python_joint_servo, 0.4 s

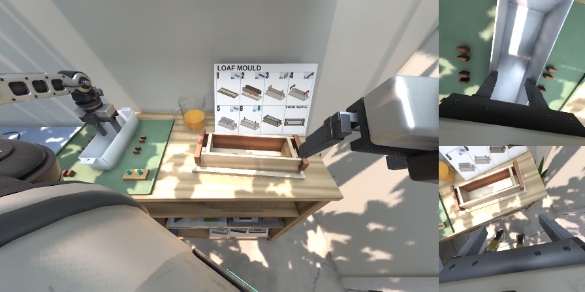R joints -38 147 77 133 -70 68 -104, 313 -58 318, 38 14 -91, 34 -94 0, 110. L joints 65 99 -86 78 -82 70 8, 270 641 73, 0 0 -100, 50 -86 0, 58. Torso joints 460. Base. Head 30 48. Camera 108 40 481, 58 34 -74, 50 -87 0
right.servo_j([-0.656, 2.564, 1.335, 2.319, -1.217, 1.192, -1.818])
right.gripper.move(0.110)
left.servo_j([1.133, 1.730, -1.507, 1.368, -1.427, 1.225, 0.142])
left.gripper.move(0.058)
torso.move(0.460)
base.move(0.000, 0.000, 0.000)
head.move(0.525, 0.838)

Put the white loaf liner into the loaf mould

left.servo_j([1.148, 1.754, -1.452, 1.387, -1.441, 1.292, 0.147])
left.gripper.move(0.061)
